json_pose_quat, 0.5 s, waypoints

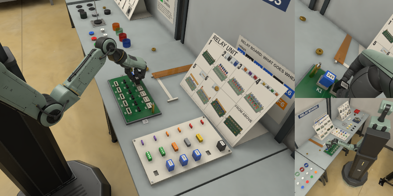R -7 584 54, 1 3 -100, 31 95 3, 4, tips 19 41 147, 21 74 149, 9 54 76, -13 51 67. Base. Camera 718 96 784, -56 43 -71, 61 79 -1
{"arm": {"position": [-0.007, 0.584, 0.054], "rotation": [0.003, 0.158, 0.987, 0.014], "gripper": 0.004, "thumb": [0.019, 0.041, 0.147], "index": [0.021, 0.074, 0.149], "middle": [0.009, 0.054, 0.076], "ring": [-0.013, 0.051, 0.067]}, "base": [0.000, 0.000, 0.000]}

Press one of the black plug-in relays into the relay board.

{"arm": {"position": [-0.007, 0.584, 0.057], "rotation": [0.004, 0.158, 0.987, 0.012], "gripper": 0.005, "thumb": [0.019, 0.040, 0.148], "index": [0.021, 0.075, 0.149], "middle": [0.009, 0.053, 0.076]}}
